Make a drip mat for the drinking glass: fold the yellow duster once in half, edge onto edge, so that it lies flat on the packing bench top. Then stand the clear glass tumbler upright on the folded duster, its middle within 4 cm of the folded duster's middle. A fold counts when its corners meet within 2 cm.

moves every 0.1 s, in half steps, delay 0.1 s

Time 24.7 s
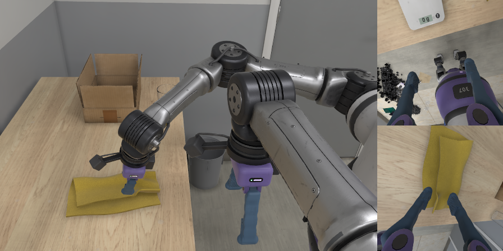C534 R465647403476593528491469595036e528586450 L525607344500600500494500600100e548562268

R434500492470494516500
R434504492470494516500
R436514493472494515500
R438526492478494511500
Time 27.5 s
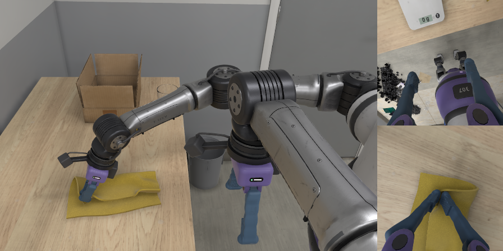C534 R438662404460592495486500599002e527601448 L525607344500600500494500600100e548562268

hold
hold
hold
hold
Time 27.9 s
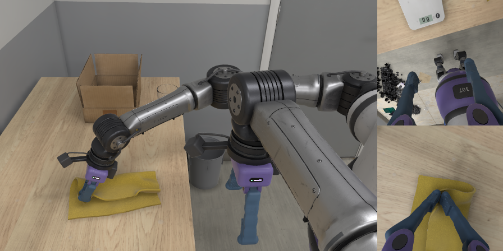C534 R437662404459591495487499599001e527601448 L525607344500600500494500600100e548562268

hold
hold
hold
R499486497
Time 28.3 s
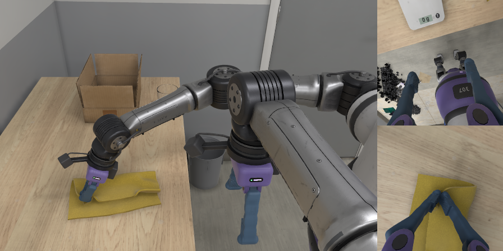C534 R437662404460592495487500599000e527601448 L525607344500600500494500600100e548562268

R498472495
R496470488
R496480483
R498492488
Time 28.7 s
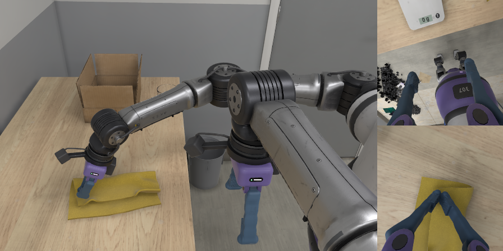C534 R437657402460591495486500599000e527599447 L525607344500600500494500600100e548562268

R499498497
hold
hold
R498500504500500500540
R494498508502500501540
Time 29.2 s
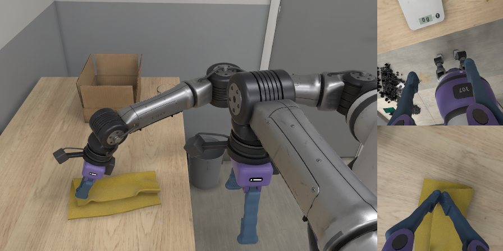C534 R437657401460592495487500599000e527599446 L525607344500600500494500600100e548562268

R494500510504500502540
R495504507504500502533
R497510503
R499514502
